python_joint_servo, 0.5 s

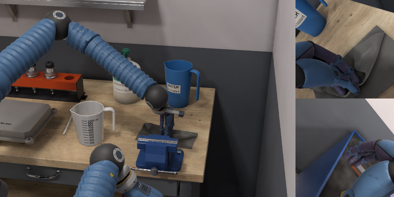R joints 83 29 -78 119 51 -98 82, 633 17 1066, 0 0 -100, 100 0 0, 116, tips 15 -27 139, 23 111 142, 6 111 142, -11 111 137. L joints -38 106 18 107 63 -78 117, 583 690 923, -1 -6 -100, -13 -99 6, 0, tips 14 -31 144, 23 -44 143, 6 -44 143, -10 -41 138. Torso joints 409. Camera 822 -965 1993, -16 87 -47, 98 18 -1
right.servo_j([1.450, 0.513, -1.353, 2.074, 0.885, -1.705, 1.437])
right.gripper.move(0.116)
right.move_thumb(0.015, -0.027, 0.139)
right.move_index(0.023, 0.111, 0.142)
right.move_middle(0.006, 0.111, 0.142)
right.move_ring(-0.011, 0.111, 0.137)
left.servo_j([-0.672, 1.856, 0.306, 1.868, 1.099, -1.355, 2.049])
left.gripper.move(0.000)
left.move_thumb(0.014, -0.031, 0.144)
left.move_index(0.023, -0.044, 0.143)
left.move_middle(0.006, -0.044, 0.143)
left.move_ring(-0.010, -0.041, 0.138)
torso.move(0.409)

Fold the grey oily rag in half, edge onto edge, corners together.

left.servo_j([-0.673, 1.857, 0.306, 1.867, 1.099, -1.354, 2.049])
left.gripper.move(0.018)
left.move_thumb(0.015, -0.025, 0.145)
left.move_index(0.023, -0.058, 0.142)
left.move_middle(0.006, -0.058, 0.142)
left.move_ring(-0.010, -0.059, 0.137)
